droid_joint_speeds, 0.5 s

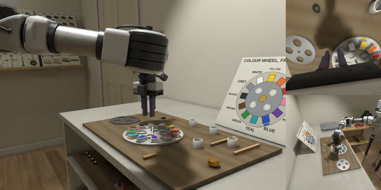R joints 40 80 -92 106 79 -91 43, 710 116 64, 0 0 -100, 40 -92 0, 24. Torso joints 653. Base. Camera 285 -664 273, 45 88 -15, 89 -46 -3

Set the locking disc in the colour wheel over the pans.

[-0.52, -0.09, 0.04, -0.09, -0.08, -0.05, 1.10, 0.39, -0.001, 0.000, 0.000, 0.000]
